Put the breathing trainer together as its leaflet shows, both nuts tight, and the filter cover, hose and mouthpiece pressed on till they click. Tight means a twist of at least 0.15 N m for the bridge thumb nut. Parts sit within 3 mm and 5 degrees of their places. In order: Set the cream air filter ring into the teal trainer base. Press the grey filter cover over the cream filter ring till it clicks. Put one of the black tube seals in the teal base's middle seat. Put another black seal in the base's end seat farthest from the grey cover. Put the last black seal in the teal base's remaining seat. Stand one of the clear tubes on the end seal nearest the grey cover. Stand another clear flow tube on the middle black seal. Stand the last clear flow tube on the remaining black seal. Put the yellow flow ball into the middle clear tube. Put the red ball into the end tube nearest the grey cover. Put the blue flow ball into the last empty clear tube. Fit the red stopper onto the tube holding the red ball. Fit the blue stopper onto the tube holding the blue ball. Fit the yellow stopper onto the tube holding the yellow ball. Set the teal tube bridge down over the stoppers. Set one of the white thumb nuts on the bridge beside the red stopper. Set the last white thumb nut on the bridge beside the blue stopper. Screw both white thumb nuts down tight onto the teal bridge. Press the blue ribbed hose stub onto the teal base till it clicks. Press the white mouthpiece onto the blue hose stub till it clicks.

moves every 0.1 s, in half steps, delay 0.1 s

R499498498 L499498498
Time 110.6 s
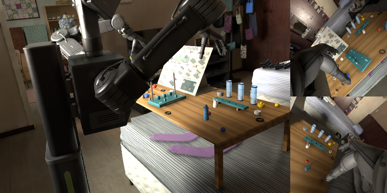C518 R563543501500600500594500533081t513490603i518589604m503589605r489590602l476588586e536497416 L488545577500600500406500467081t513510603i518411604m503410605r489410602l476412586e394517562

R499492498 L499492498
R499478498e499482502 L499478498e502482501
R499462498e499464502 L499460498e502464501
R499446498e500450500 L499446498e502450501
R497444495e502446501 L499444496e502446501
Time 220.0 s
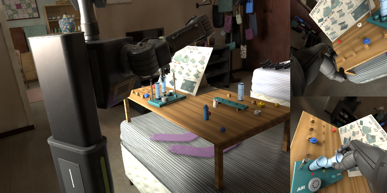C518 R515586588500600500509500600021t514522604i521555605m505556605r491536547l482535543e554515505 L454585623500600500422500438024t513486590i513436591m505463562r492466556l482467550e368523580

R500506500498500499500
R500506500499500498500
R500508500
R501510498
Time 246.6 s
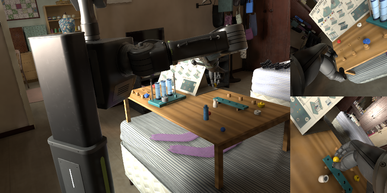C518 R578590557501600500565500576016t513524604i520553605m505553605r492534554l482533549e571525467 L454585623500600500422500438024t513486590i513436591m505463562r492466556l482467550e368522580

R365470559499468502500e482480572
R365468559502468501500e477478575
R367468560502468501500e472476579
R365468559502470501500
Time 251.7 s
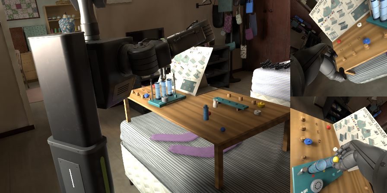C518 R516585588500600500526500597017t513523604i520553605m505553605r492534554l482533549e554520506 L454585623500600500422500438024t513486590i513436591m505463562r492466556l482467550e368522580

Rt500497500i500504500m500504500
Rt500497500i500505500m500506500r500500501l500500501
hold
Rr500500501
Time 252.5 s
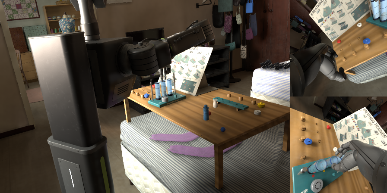C518 R516585588500600500526500597028t513519604i520560605m505560605r492534555l482533550e554520506 L454585623500600500422500438024t513486590i513436591m505463562r492466556l482467550e368522580

R512466481500490500500
R527470466500480500500t500497500i500502500m500502500
R540484450500470500500
R550500438500460500500e549498423
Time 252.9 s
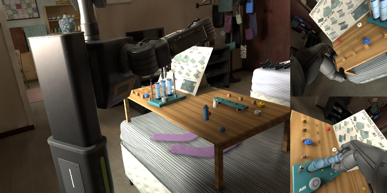C518 R517581586500600500521500598030t513518604i520560605m505561605r492534555l482533550e556518503 L454585623500600500422500438024t513486590i513436591m505463562r492466556l482467550e368522580

R556512431500454500500e551508413
R556518431500450500500e548514412
R554518433499450502500e543518415
R551520434499450502500e534518423
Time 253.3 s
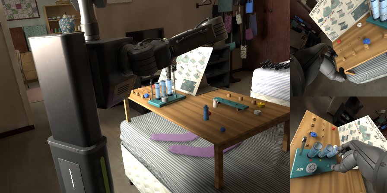C518 R525581577501600500499500600033t513516604i520562605m505562605r492534555l482533550e564519491 L454585623500600500422500438024t513486590i513436591m505463562r492466556l482467550e368522580

R551520436499450502500
R550520438500448500500
R550522438500448500500
R551522436500448500500
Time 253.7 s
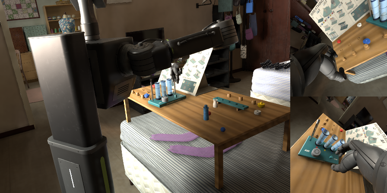C518 R533585567500600500472500596033t513516604i520562605m505562605r492534555l482533550e569522478 L454585623500600500422500438024t513486590i513436591m505463562r492466556l482467550e368522580

R553522435500450500500
R551520436500452500500
R548518439500456500500
R543516446500462500500
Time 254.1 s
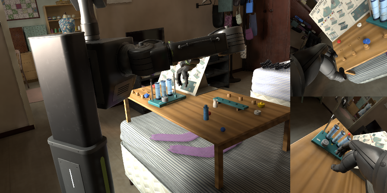C518 R541588557500600500448500585033t513516604i520562605m505562605r492534555l482533550e571527468 L454585623500600500422500438024t513486590i513436591m505463562r492466556l482467550e368522580

R537514455500470500500
R528512463500476500500
R521508473500484500500
R512506481500490500500
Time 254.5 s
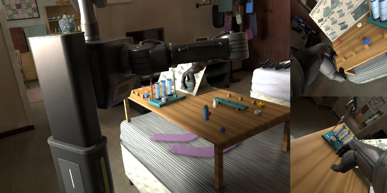C518 R547591550500600500434500575033t513516604i520562605m505562605r492534555l482533550e572531462 L454585623500600500422500438024t513486590i513436591m505463562r492466556l482467550e368522580

hold
hold
hold
hold
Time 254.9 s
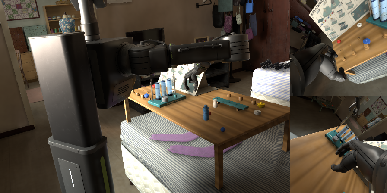C518 R549592548500600500430500572033t513516604i520562605m505562605r492534555l482533550e572532460 L454585623500600500422500438024t513486590i513436591m505463562r492466556l482467550e368522580

hold
hold
R498498499
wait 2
B500500495
B500501482
B500502464
B500502448
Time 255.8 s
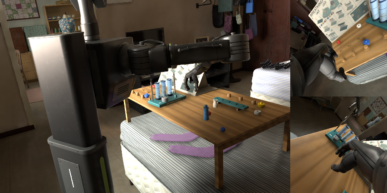C518 R550591546500600500432500573033t513516604i520562605m505562605r492534555l482533550e572532458 L457585623500600500420500439024t513486590i513436591m505463562r492466556l482467550e370522582

B500502439
B500502439
B499502447
B499501462
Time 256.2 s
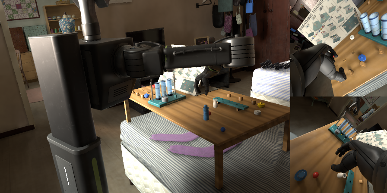C518 R560591527500600500445500583033t513516604i520562605m505562605r492534555l482533550e567532437 L480585618500600500412500453024t513486590i513436591m505463562r492466556l482467550e388522592

B500501480
hold
hold
hold
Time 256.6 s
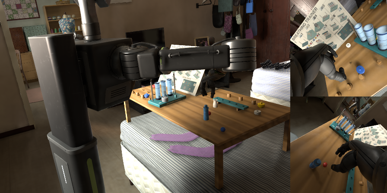C518 R563591518500600500451500587033t513516604i520562605m505562605r492534555l482533550e564532428 L491585615500600500408500460024t513486590i513436591m505463562r492466556l482467550e397522596

hold
hold
hold
hold
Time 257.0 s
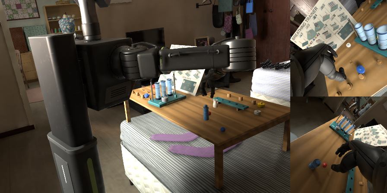C518 R563591519500600500451500587033t513516604i520562605m505562605r492534555l482533550e564532429 L490585615500600500408500460024t513486590i513436591m505463562r492466556l482467550e397522596

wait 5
R498502499
R500510500
R499534502
R499558504
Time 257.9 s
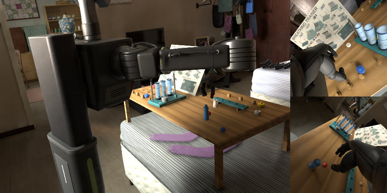C518 R563592519500600500451500587033t513516604i520562605m505562605r492534555l482533550e564532429 L490585615500600500409500460024t513486590i513436591m505463562r492466556l482467550e397522596

R499570504
R498568501
R500552500
R498536499
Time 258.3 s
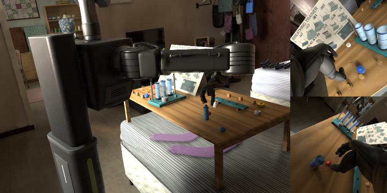C518 R563602520500600500451500587033t513516604i520562605m505562605r492534555l482533550e564536431 L490585615500600500409500460024t513486590i513436591m505463562r492466556l482467550e397522596

hold
hold
hold
hold
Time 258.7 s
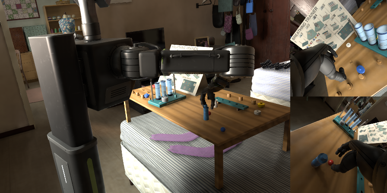C518 R563606520500600500451500587033t513516604i520562605m505562605r492534555l482533550e564538432 L490585615500600500409500460024t513486590i513436591m505463562r492466556l482467550e397522596

R499500498
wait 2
R499510496
R499522496
R502534494
R501540496e501510511
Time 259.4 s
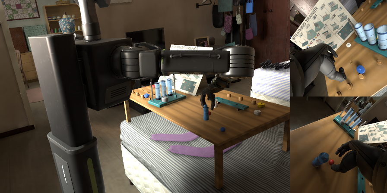C518 R563607520500600500451500587033t513516604i520562605m505562605r492534555l482533550e564539432 L490585615500600500408500460024t513486590i513436591m505463562r492466556l482467550e397522596

R499536496
R499526498
R499516498
hold
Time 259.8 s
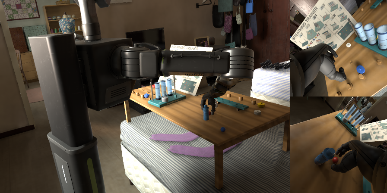C518 R563613519500600500451500587033t513516604i520562605m505562605r492534555l482533550e564540433 L490585615500600500408500460024t513486590i513436591m505463562r492466556l482467550e397522596

hold
Rt500503500i500497500m500497500
Rt500506500i500494500m500495500
Rm500495500
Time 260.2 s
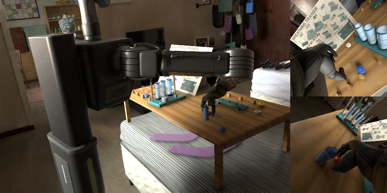C518 R563614519500600500451500587032t513517604i520561605m505562605r492534555l482533550e564541433 L490585615500600500409500460024t513486590i513436591m505463562r492466556l482467550e397522596

Rt500504500i500494500m500495500
Rt500504500m500495500
Rt500499500i499499500m500499500
Rt500502499i499498499m500499499r500500499l501500500
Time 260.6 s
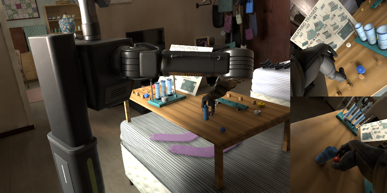C518 R563614519500600500451500587019t513523604i520554606m505555606r492534555l482533550e564541433 L490585615500600500409500460024t513486590i513436591m505463562r492466556l482467550e397522596

Rm500499499l501500499
Rt500502500
Ri500499500r500501499
hold
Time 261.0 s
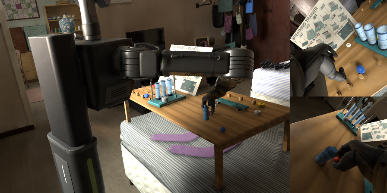C518 R563614519500600500451500587017t513524604i519553605m505554605r492534554l482533549e564541433 L490585615500600500408500460024t513486590i513436591m505463562r492466556l482467550e397522596

hold
R499496498
R499490498
R498480499
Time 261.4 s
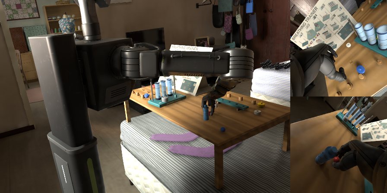C518 R563614519500600500451500587017t513524604i520553605m505554605r492534554l482533549e564541433 L490585615500600500408500460024t513486590i513436591m505463562r492466556l482467550e397522596

R491464508
R480448519500502500500
R461438540
R439436563500502500500
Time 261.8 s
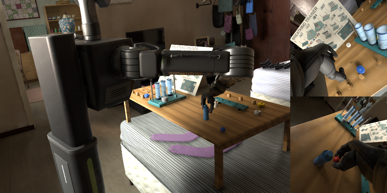C518 R562610520500600500451500587017t513524604i520553605m505554605r492534554l482533549e564539433 L490585615500600500408500460024t513486590i513436591m505463562r492466556l482467550e397522596

R422438583500504500500e508466569
R411442594e504462585
R405444599502504501500e501460599
R401446599502504501500e495460605
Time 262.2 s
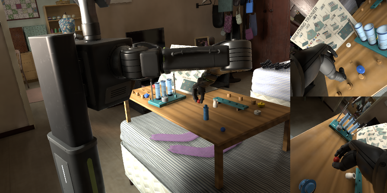C518 R554601530500600500452500588017t513524604i520553605m505554605r492534554l482533549e566534442 L490585615500600500409500460024t513486590i513436591m505463562r492466556l482467550e397522596

R400446601502506501500e488458607
R400448601e481458611
R402448602500506500500
R402448602
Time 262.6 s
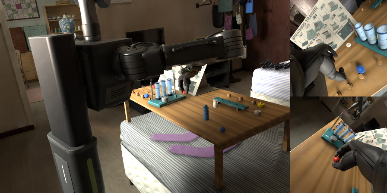C518 R540593545500600500454500589017t513524604i520553605m505554605r492534554l482533549e565527458 L490585615500600500409500460024t513486590i513436591m505463562r492466556l482467550e397523596

R402448602502504501500
R401448599502504501500
R406450597502504501500e445470607
R410456590502504501500t500502499
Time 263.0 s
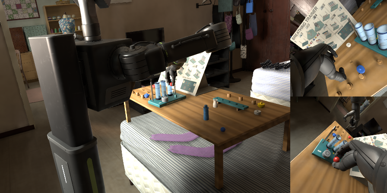C518 R525586562500600499456501590017t513524604i520553605m505554605r492534554l482533549e559522476 L490585615500600500409500460024t513486590i513436591m505463562r492466556l482467550e396523596

R421466581
R433480568t500502500
R451496550502502499500
R467512532
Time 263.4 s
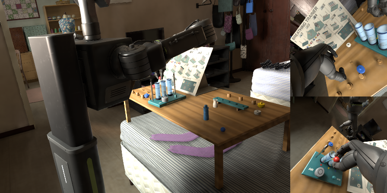C518 R510579577500600499458501591017t513524604i520553605m505554605r492534554l482533549e550519490 L490585616500600500409500460024t513486590i513436591m505463562r492466556l482467550e397522596

R482516518m500499500
R492516506
hold
R499506498
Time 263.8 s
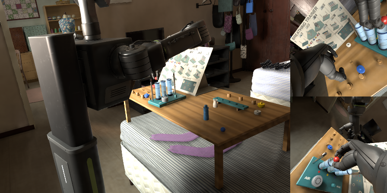C518 R506581582500600500459500591017t513524605i520553605m505554605r492534554l482533549e547520495 L490585616500600500409500460024t513486590i513436591m505463562r492466556l482467550e397522596

hold
hold
hold
hold
hold
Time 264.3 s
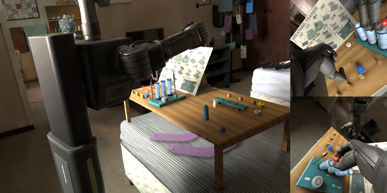C518 R506582582500600500459500591017t513524605i520553605m505554605r492534554l482533549e547521495 L490585615500600500409500460024t513486590i513436591m505463562r492466556l482467550e397522596

hold
hold
R502498494
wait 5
R499502496
R499506496
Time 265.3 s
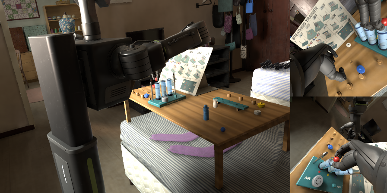C518 R506582582500600500459500591017t513524605i520553605m505554605r492534554l482533549e547521495 L490585616500600500408500460024t513486590i513436591m505463562r492466556l482467550e397522596

R499508496
R499510496
R499510496
R499510498
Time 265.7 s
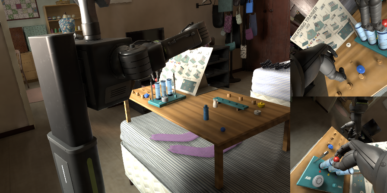C518 R506583582500600500459500591017t513524605i520553605m505554605r492534554l482533549e547521495 L490585615500600500408500460024t513486590i513436591m505463562r492466556l482467550e397522596

hold
hold
hold
hold
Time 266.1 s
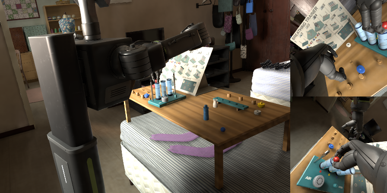C518 R506584582500600500459500591017t513524605i520553605m505554605r492534554l482533549e547522495 L490585615500600500408500460024t513486590i513436591m505463562r492466556l482467550e397522596

hold
Rt500501500
Rt500499500i500501500m500501500
Rt500498500i500502500m500502500
Rt500498500i500503500m500503500
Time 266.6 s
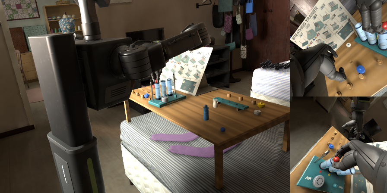C518 R506584582500600500459500591017t513523605i520553605m505554605r492534554l482533549e547522495 L490585615500600500408500460024t513486590i513436591m505463562r492466556l482467550e397522596

Rt500496500i500504500m500504500
Ri500505500m500504500r500500501l500500501
hold
Rr500500501
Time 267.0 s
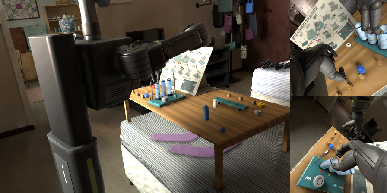C518 R506584582500600500459500591025t513520605i520557605m505558605r492534554l482533549e547522495 L490585615500600500408500460024t513486590i513436591m505463562r492466556l482467550e397522596

hold
R501496496r500500501
R501488496e498492499
R502476494e498486499
R507466483500498500500e509484484
R517462465500494500500t500497500i500503500m500503500e519480470
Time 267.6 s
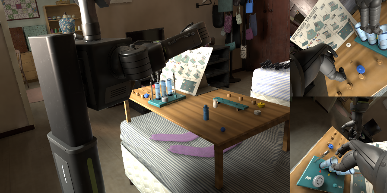C518 R506583582500600500459500591028t513519605i520559605m505560605r492534555l482533550e547521495 L490585615500600500408500460024t513486590i513436591m505463562r492466556l482467550e397522596

R534472437500490500500
R550488413500486500500
R562504391500482500500
R568514379499478502500
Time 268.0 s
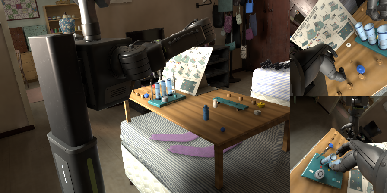C518 R510579575500600500455500589033t512517605i520562605m505562605r492534555l482533550e552518488 L490585616500600500408500460024t513486590i513436591m505463562r492466556l482467550e397522596

R571518371498474501500e559532380
R571520369498472501500e550530377
R571520369498472499500
R573522370498472499500
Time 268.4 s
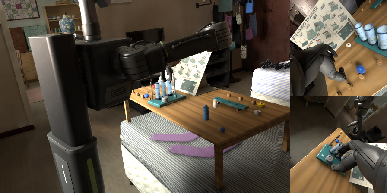C518 R521581556500600501445499583034t512516605i520562605m505563605r492534555l482533550e561522469 L490585615500600500408500460024t513486590i513436591m505463562r492466556l482467550e397522596

R573522370498470499500
R573522370498470501500
R574522368498468501500e504530376
R573522370498470501500
